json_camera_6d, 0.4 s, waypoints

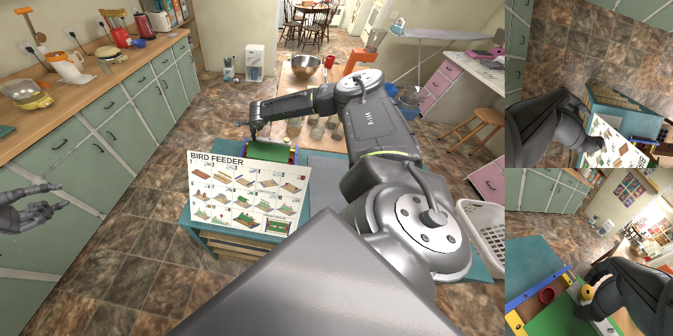R 7 -152 771, 1 62 79, -4 -78 62, 42, tips 12 12 105, 20 67 105, 6 66 106, -8 33 55, -18 33 50. L -424 62 369, 60 -30 74, 32 -76 -57, 25, tips 13 -13 105, 13 -66 106, 6 -37 62, -8 -34 56, -18 -33 50. Base. Head -35 52. Camera 685, 0 -61 -79
{"right": {"position": [0.007, -0.152, 0.771], "rotation": [-0.999, 0.035, -0.017, -0.038, -0.785, 0.619], "gripper": 0.042, "thumb": [0.012, 0.012, 0.105], "index": [0.020, 0.067, 0.105], "middle": [0.006, 0.066, 0.106], "ring": [-0.008, 0.033, 0.055], "little": [-0.018, 0.033, 0.050]}, "left": {"position": [-0.424, 0.062, 0.369], "rotation": [-0.730, -0.583, 0.358, 0.324, -0.756, -0.569], "gripper": 0.025, "thumb": [0.013, -0.013, 0.105], "index": [0.013, -0.066, 0.106], "middle": [0.006, -0.037, 0.062], "ring": [-0.008, -0.034, 0.056], "little": [-0.018, -0.033, 0.050]}, "base": [0.000, 0.000, 0.000], "head": [-0.611, 0.906]}

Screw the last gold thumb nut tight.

{"right": {"position": [0.008, -0.152, 0.771], "rotation": [-0.704, 0.560, -0.436, -0.710, -0.549, 0.441], "gripper": 0.042, "thumb": [0.012, 0.012, 0.105], "index": [0.020, 0.067, 0.105], "middle": [0.006, 0.066, 0.106], "ring": [-0.008, 0.034, 0.054], "little": [-0.018, 0.033, 0.050]}, "left": {"position": [-0.424, 0.062, 0.369], "rotation": [-0.730, -0.582, 0.358, 0.324, -0.756, -0.568], "gripper": 0.025, "thumb": [0.013, -0.013, 0.105], "index": [0.013, -0.066, 0.106], "middle": [0.005, -0.037, 0.062], "ring": [-0.008, -0.034, 0.055], "little": [-0.018, -0.033, 0.050]}, "base": [0.000, 0.000, 0.000], "head": [-0.608, 0.907]}
